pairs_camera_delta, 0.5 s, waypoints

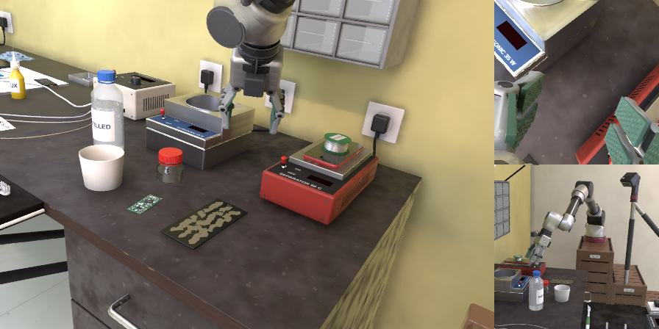R 7 -88 730, -7 61 79, 99 11 0, 74. Camera 355, 11 -91 -41

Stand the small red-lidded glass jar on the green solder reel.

position x=-148 y=+36 z=-2 rotation rx=+8.5 ry=+2.6 rz=+1.3
